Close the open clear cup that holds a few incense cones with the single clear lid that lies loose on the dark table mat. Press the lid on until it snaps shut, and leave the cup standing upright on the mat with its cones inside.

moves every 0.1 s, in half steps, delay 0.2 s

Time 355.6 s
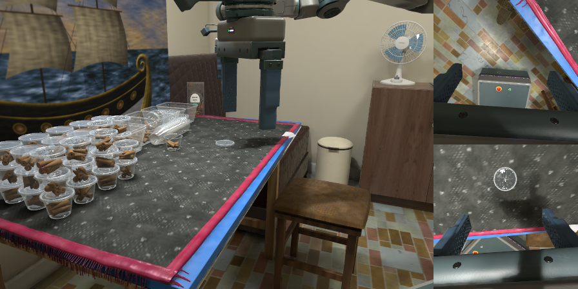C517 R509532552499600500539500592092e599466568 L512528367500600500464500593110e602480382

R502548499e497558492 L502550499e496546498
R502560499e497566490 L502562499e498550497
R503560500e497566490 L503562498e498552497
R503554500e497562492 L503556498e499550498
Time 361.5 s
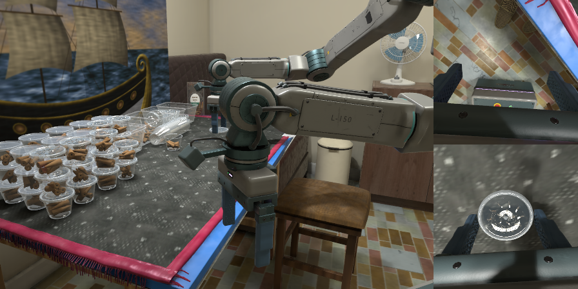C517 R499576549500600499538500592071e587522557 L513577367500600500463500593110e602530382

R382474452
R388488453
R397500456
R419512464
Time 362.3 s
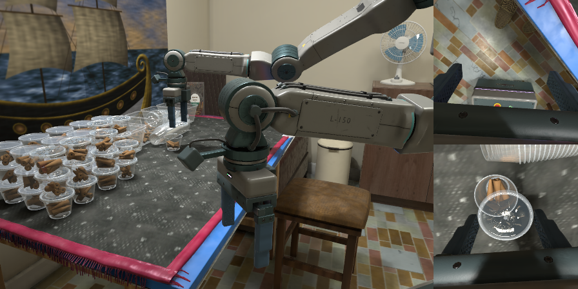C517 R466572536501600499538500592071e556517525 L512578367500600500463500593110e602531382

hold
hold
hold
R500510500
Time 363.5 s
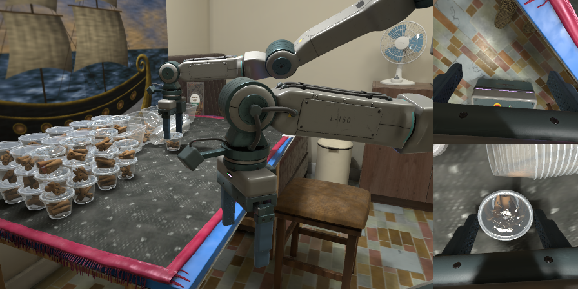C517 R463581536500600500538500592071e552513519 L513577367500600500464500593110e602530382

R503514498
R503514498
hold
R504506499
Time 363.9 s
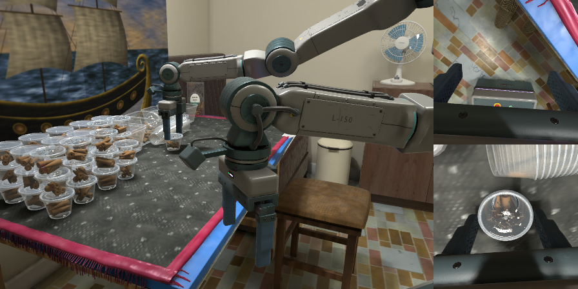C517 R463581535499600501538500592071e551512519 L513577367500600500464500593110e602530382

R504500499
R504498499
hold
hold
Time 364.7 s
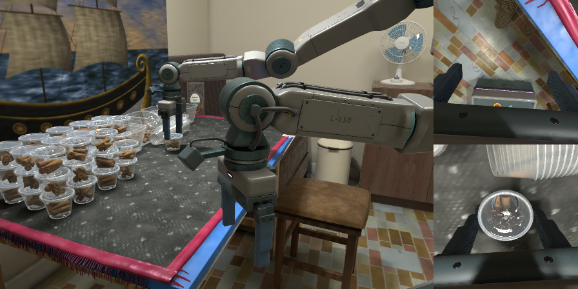C517 R463581535500600500538500592071e551513519 L513577367500600500463500593110e602530382

hold
hold
hold
R504488499
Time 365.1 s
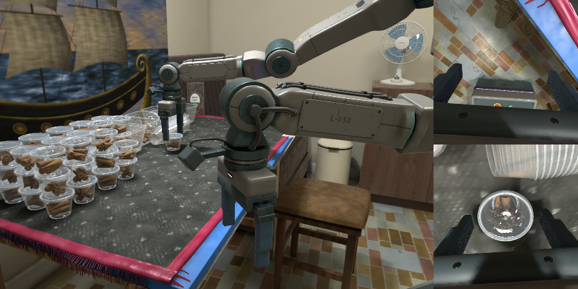C517 R463582535500600500539500592088e551513519 L513577367500600500463500593110e602530382

R507476499
R509460498
R508442497
R509424493
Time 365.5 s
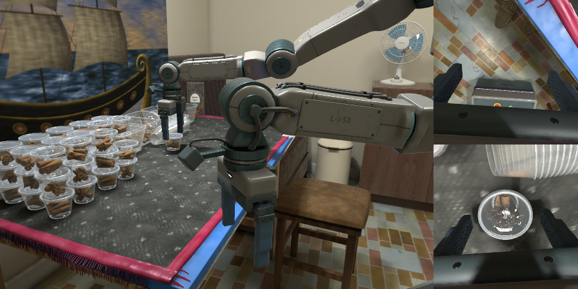C517 R463579536500600500539499592088e552514520 L513577367500600500464500593110e602531382

R517412492
R524410492
R528416491
R527434492
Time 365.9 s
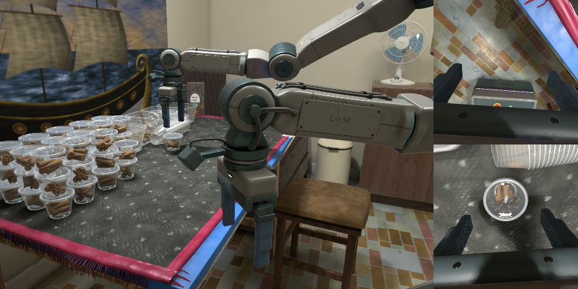C517 R464568535500600501539500592088e554516523 L513578367500600500464500593110e602530382

R522452493
R516470495
hold
hold
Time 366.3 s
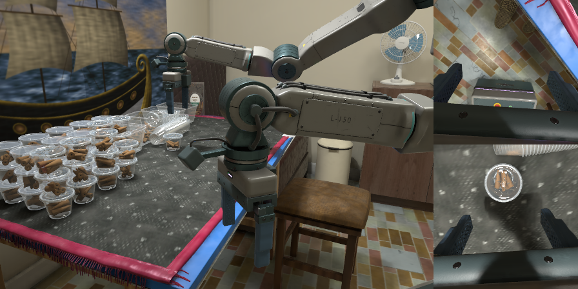C517 R468557533500600501539500592088e558517528 L513577367500600500463500593110e602530382

hold
hold
R503496498
hold
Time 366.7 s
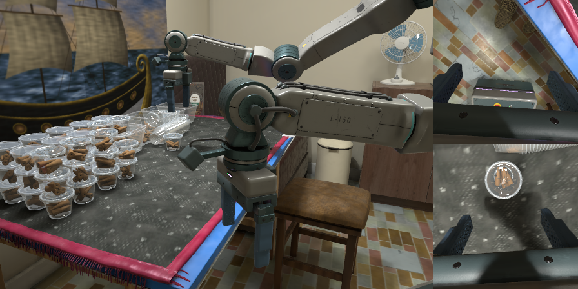C517 R469556533500600500539500592088e558517528 L513577367500600500463500593110e602530382

hold
hold
hold
hold
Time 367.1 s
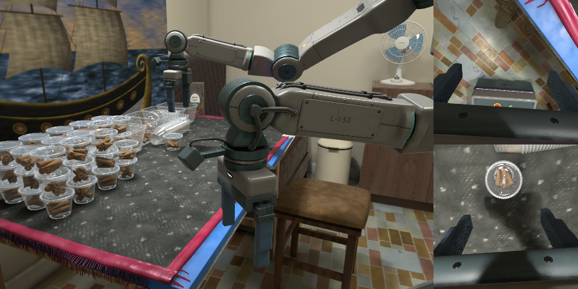C517 R469556533500600500539500592088e558517528 L513577367500600500463500593110e602530382

done
